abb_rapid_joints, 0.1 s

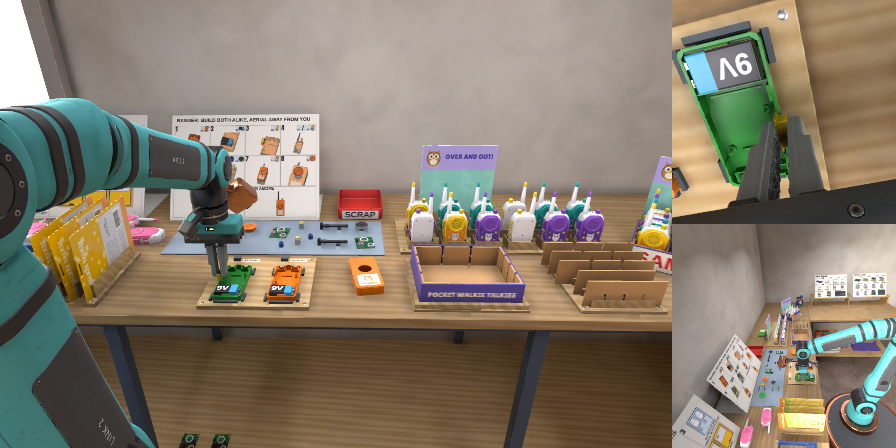R joints -54 -15 127 0 69 -2, 302 333 35, -1 -1 -100, -83 56 0, 8. Base. Camera 97 -479 523, 47 77 -43, 85 -53 -2
MoveAbsJ [-54.0,-15.2,127.1,0.2,69.1,-2.0], vmax, fine, tool0;
g_MoveTo 7.7;
Set_base [0.0,0.0,0.0];

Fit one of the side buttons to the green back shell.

MoveAbsJ [-53.8,-15.2,127.3,0.3,68.8,-2.2], vmax, fine, tool0;
g_MoveTo 0.0;
Set_base [0.1,-0.1,0.0];
